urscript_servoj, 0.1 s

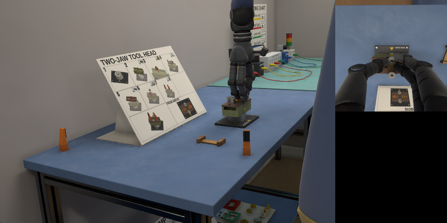R joints 118 42 -120 106 -75 16 39, 757 -287 964, 0 -1 -100, -36 93 -1, 12, tips 0 -18 176, 15 16 178, -15 16 177. Torso joints 630. Camera -172 577 1233, 83 -50 -25, -53 -85 -7
servoj([2.0539, 0.7365, -2.0947, 1.8436, -1.3043, 0.2775, 0.6799])
rq_move(236)
set_thumb([0.000, -0.018, 0.176])
set_index([0.015, 0.016, 0.178])
set_middle([-0.015, 0.016, 0.177])
set_torso([0.630])

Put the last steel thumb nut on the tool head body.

servoj([2.0746, 0.7274, -2.1282, 1.8463, -1.2800, 0.2914, 1.0171])
rq_move(255)
set_thumb([0.000, -0.014, 0.174])
set_index([0.015, 0.014, 0.177])
set_middle([-0.015, 0.014, 0.176])
